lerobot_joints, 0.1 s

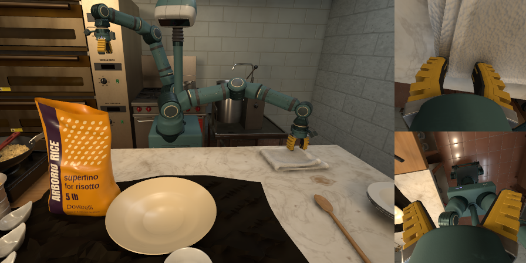R joints -44 19 6 77 -15 100 49, 390 48 448, 0 0 -100, 0 -100 0, 87. L joints 11 -76 -103 53 -55 75 -49, -577 357 29, 0 0 -100, 100 5 0, 42. Torso joints 127. Camera 5 1302 490, -8 -93 -36, -100 8 2
{"right_j1.pos": -43.5, "right_j2.pos": 19.1, "right_j3.pos": 6.0, "right_j4.pos": 76.6, "right_j5.pos": -15.0, "right_j6.pos": 99.6, "right_j7.pos": 49.0, "right_grip.pos": 100, "left_j1.pos": 10.9, "left_j2.pos": -76.2, "left_j3.pos": -103.0, "left_j4.pos": 52.9, "left_j5.pos": -55.5, "left_j6.pos": 75.3, "left_j7.pos": -49.2, "left_grip.pos": 48, "t1.pos": 127.3}

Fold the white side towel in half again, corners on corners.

{"right_j1.pos": -43.5, "right_j2.pos": 19.1, "right_j3.pos": 6.0, "right_j4.pos": 76.7, "right_j5.pos": -15.0, "right_j6.pos": 99.5, "right_j7.pos": 49.0, "right_grip.pos": 100, "left_j1.pos": 10.4, "left_j2.pos": -75.5, "left_j3.pos": -105.7, "left_j4.pos": 52.8, "left_j5.pos": -53.1, "left_j6.pos": 73.9, "left_j7.pos": -50.0, "left_grip.pos": 37, "t1.pos": 127.7}
